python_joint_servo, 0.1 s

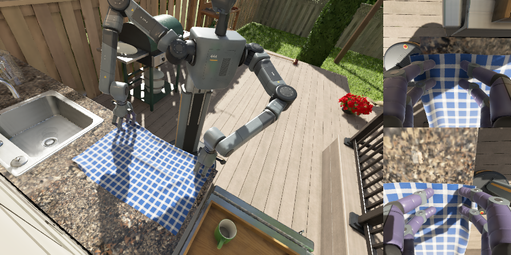R joints 44 137 -105 125 -84 33 25, 129 -540 18, 0 0 -100, -71 71 0, 49, tips 22 -35 176, 22 33 175, -22 34 176, -22 -34 176. L joints 79 8 -102 75 -97 74 23, 530 -140 18, 0 0 -100, 70 -71 0, 49, tips 22 35 176, 22 -34 175, -22 -33 176, -22 35 176. Torso joints 772. Camera 1010 -460 864, -66 28 -69, 26 96 14
right.servo_j([0.762, 2.394, -1.836, 2.189, -1.472, 0.571, 0.439])
right.gripper.move(0.049)
right.move_thumb(0.022, -0.035, 0.176)
right.move_index(0.022, 0.033, 0.175)
right.move_middle(-0.022, 0.034, 0.176)
right.move_ring(-0.022, -0.034, 0.176)
left.servo_j([1.381, 0.143, -1.774, 1.305, -1.696, 1.300, 0.408])
left.gripper.move(0.049)
left.move_thumb(0.022, 0.035, 0.176)
left.move_index(0.022, -0.034, 0.175)
left.move_middle(-0.022, -0.033, 0.176)
left.move_ring(-0.022, 0.035, 0.176)
torso.move(0.772)

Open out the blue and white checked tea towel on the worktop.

right.servo_j([0.753, 2.409, -1.859, 2.212, -1.482, 0.549, 0.438])
right.gripper.move(0.051)
right.move_thumb(0.022, -0.034, 0.176)
right.move_index(0.022, 0.036, 0.176)
left.servo_j([1.383, 0.171, -1.781, 1.349, -1.699, 1.302, 0.425])
left.gripper.move(0.052)
left.move_thumb(0.022, 0.034, 0.176)
left.move_index(0.022, -0.037, 0.176)
left.move_middle(-0.022, -0.035, 0.176)
left.move_ring(-0.022, 0.034, 0.176)
